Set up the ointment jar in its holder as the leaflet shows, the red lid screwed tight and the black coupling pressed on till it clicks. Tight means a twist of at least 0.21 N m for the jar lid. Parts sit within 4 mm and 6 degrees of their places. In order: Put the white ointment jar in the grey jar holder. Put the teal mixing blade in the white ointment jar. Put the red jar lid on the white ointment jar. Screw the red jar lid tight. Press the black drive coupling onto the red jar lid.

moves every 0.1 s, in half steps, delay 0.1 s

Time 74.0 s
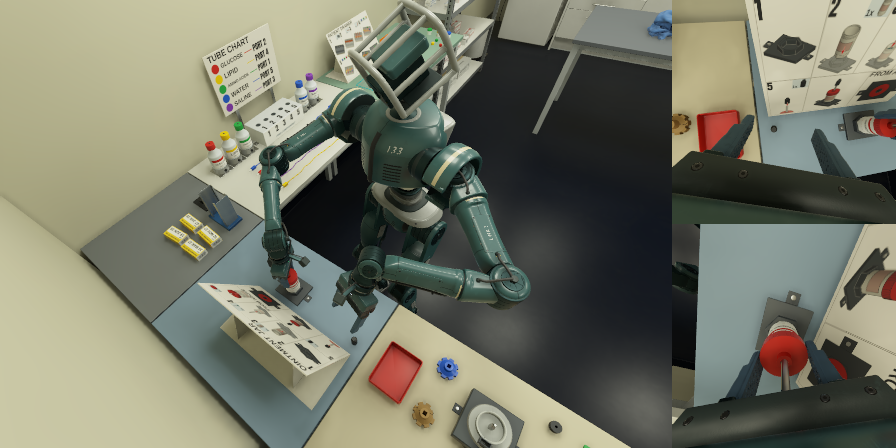C552 R437743381500600499478499402058e430675456 L485711331464590476445500584080e577671329

R496502501498614500500
R496502501498614500500
R496502501497614503500
R496502501497614503500
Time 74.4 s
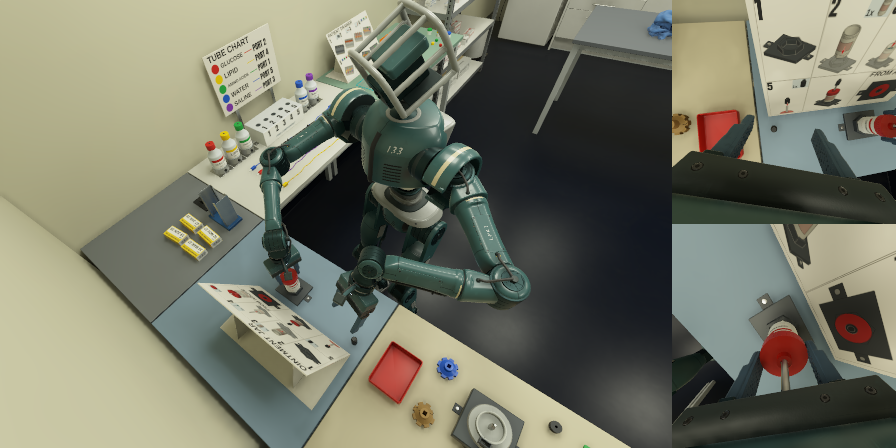C552 R437743382500600500413500451058e430677456 L485711331464590476445500584080e577671329

R494502501497614503500
R494502501499614502500
R494502501499614504500
R494502501501612504500
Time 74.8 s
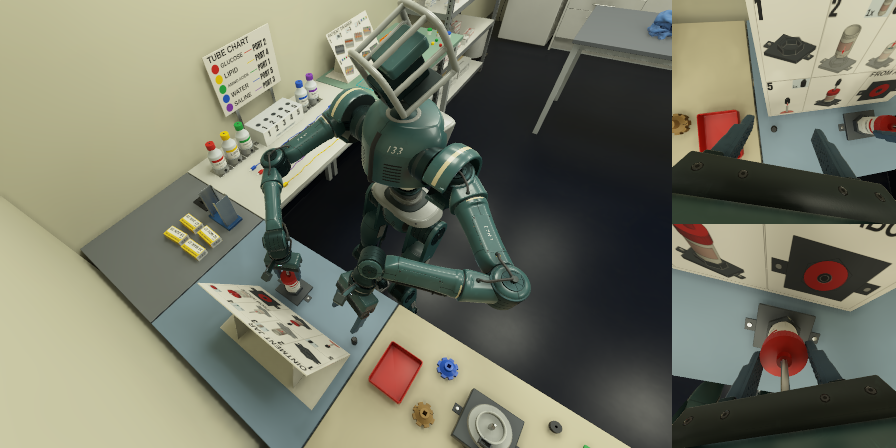C552 R438743382501600500405501530058e430679457 L485711331464590476445500584080e577671329

R495502503501614504500
R495502505501614504500
R497502505501614504500
R497502505502614501500
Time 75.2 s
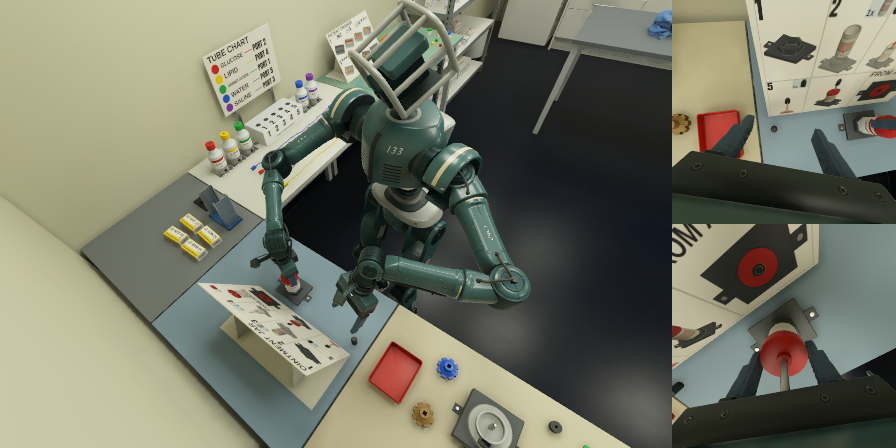C552 R438743382500600500457500590058e431681457 L485711331464590476445500584080e577671329

R499502504502614501500
R499502504502614501500
R500502502502614500500
R500504502502606500500
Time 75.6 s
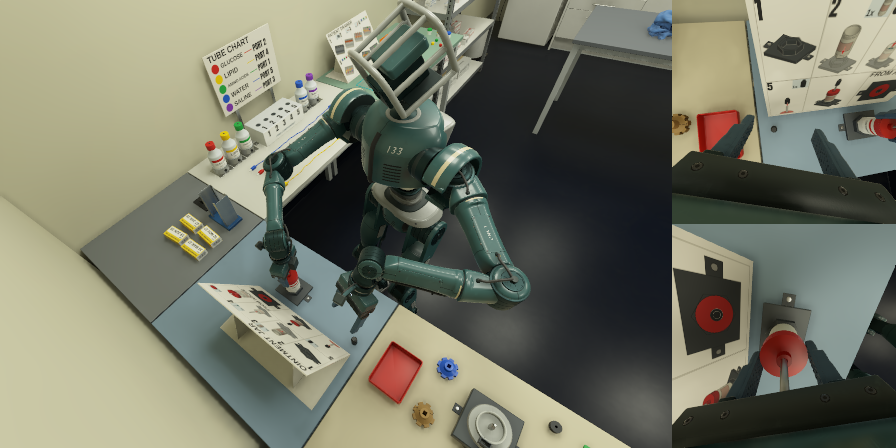C552 R438743382500600500537500593058e432683457 L485711331464590476445500584080e577671329

R502504501502586500500
R502502501502560500500
R500502502502528500500
hold
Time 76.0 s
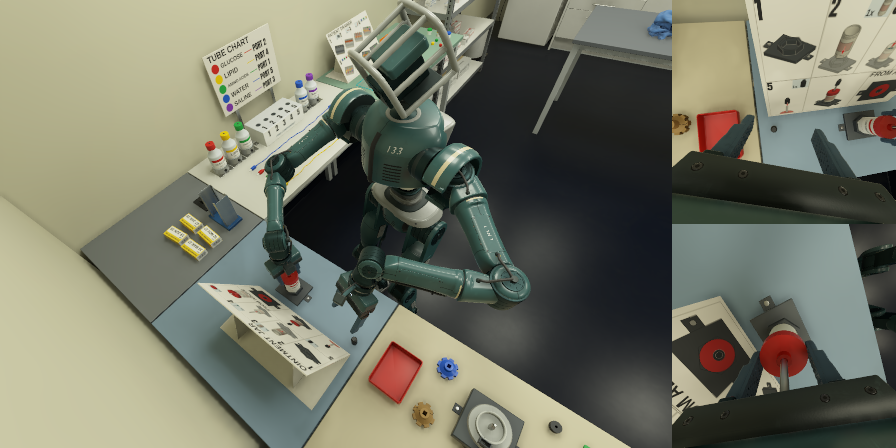C552 R438744382501600501580499560058e432685457 L485711331464590476445500584080e577671329

hold
R500502502500500500514
hold
hold
hold
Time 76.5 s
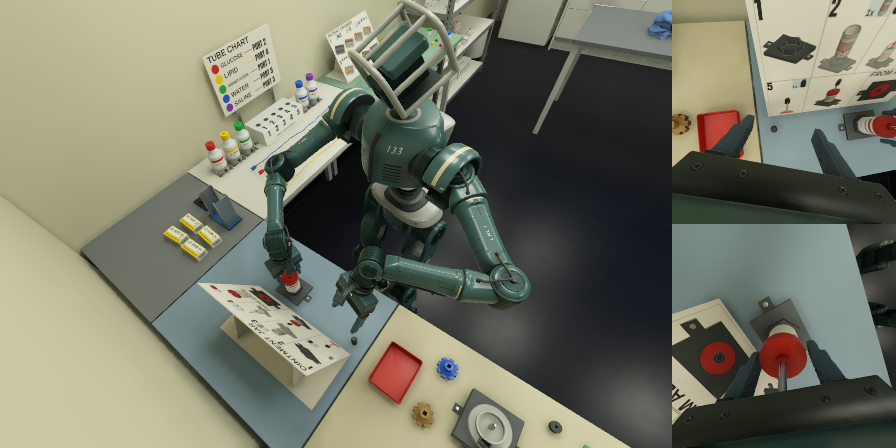C552 R438744382501600501580499560067e432685457 L485711331464590476445500584080e577671329

R501500498500494500500
R500500500500468500500
R498500500502440500500
R499498502502416500500
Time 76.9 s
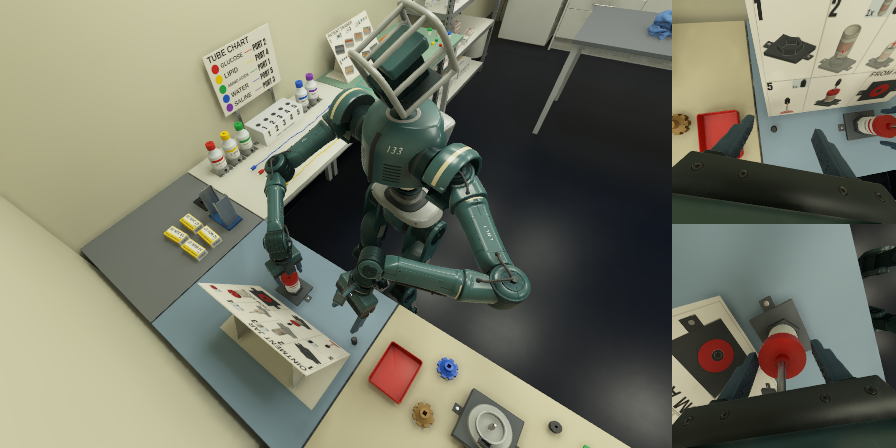C552 R438744382501600501574499567072e432685457 L485711331464590476445500584080e577671329

R498498500500400500500
R499500502500392500500
R498500500502392500500
R498500499500390500500
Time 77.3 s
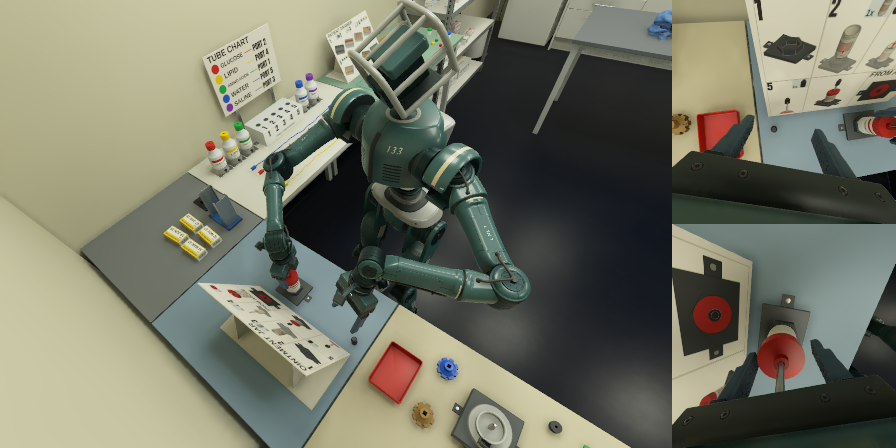C552 R438744382500600501516499599072e432683457 L485711331464590476445500584080e577671329

R498500499500390500500
R496500501500392502500
R498500500500392502500
R498498499502392500500
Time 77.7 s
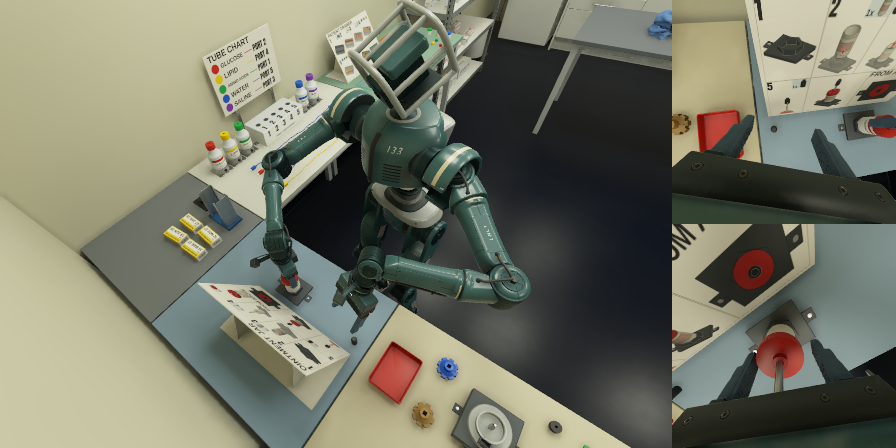C552 R437744382499600501441499581072e431680457 L485711331464590476445500584080e577671329

R498500499502392500500
R497500497500390500500
R500500498500392500500
R500500498502392500500
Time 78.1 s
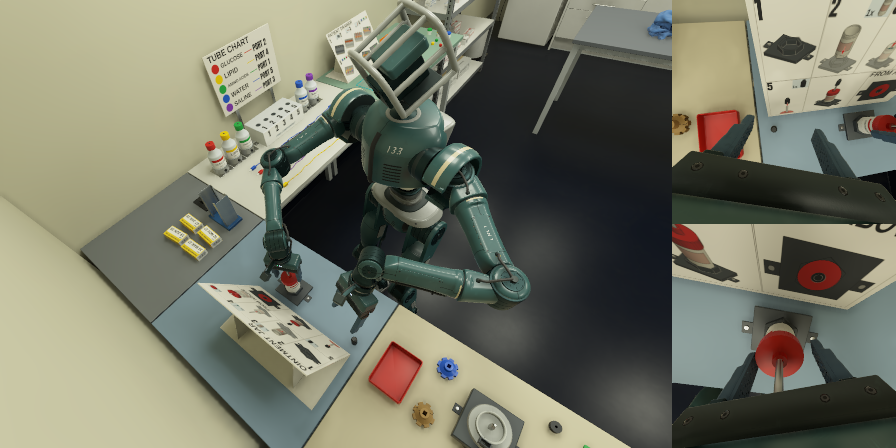C552 R436744382499600500401499515072e430678457 L485711331464590476445500584080e577671329

R499500496502390501500
R501500496500390500500
R501500498500396500500
R502500500500410500500
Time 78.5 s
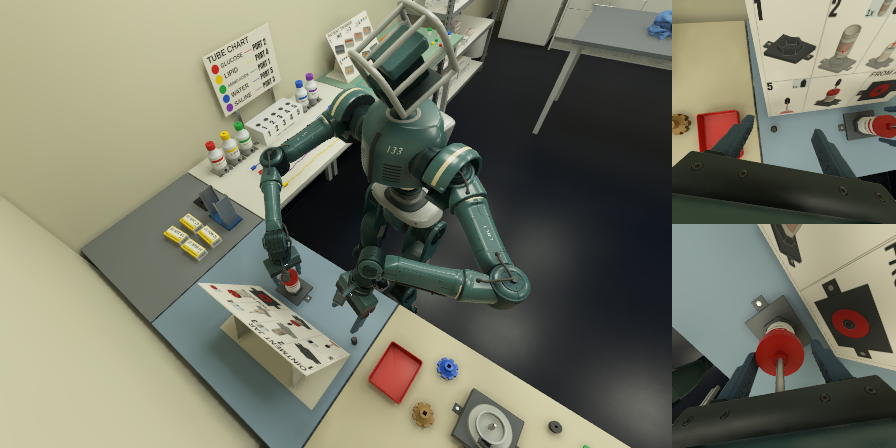C552 R436744381499600499420498440072e430677456 L485711331464590476445500584080e577671329

R501500498500430500481
R500500498500460500500
hold
R500500500500498500500
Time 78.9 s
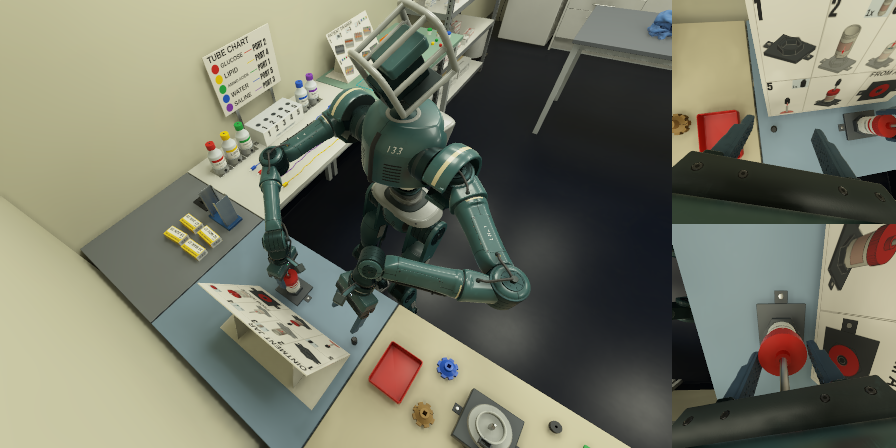C552 R437744381500600498460498409059e430676456 L485711331464590476445500584080e577671329

R500500500500506500500
R498500500500530500494
R499500502500560500500
R499500502500586500500
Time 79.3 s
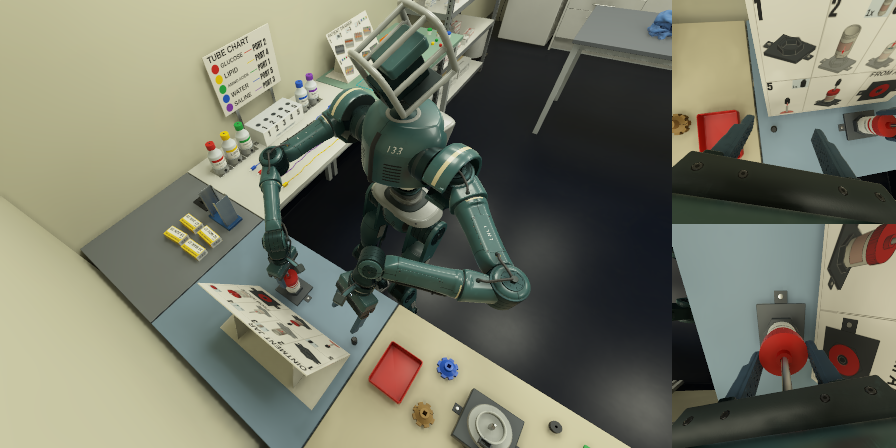C552 R437744381500600498457498410059e430676456 L485711331464590476445500584080e577671329

R499500502500600500500
R499500502498608500500
R499502502499610502500
R499502502499610502500
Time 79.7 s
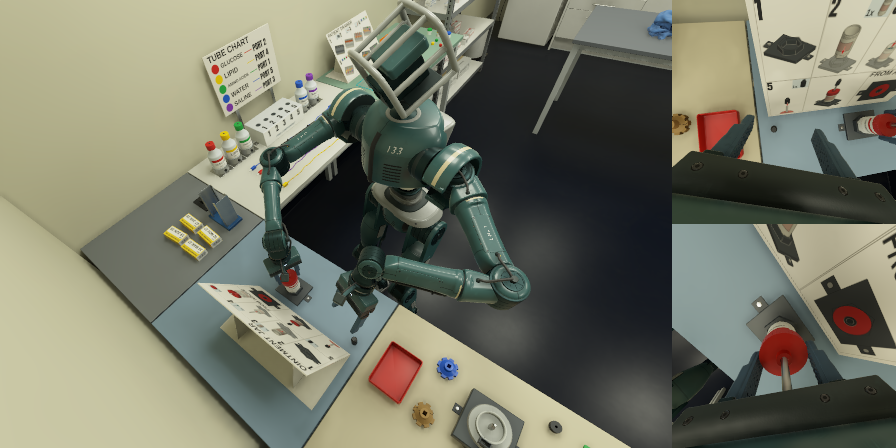C552 R437744382499600499408499461059e430677457 L485711331464590476445500584080e577671329

R498502500498608500500
R496502501498608500500
R497502503500608502500
R499502502500608502500
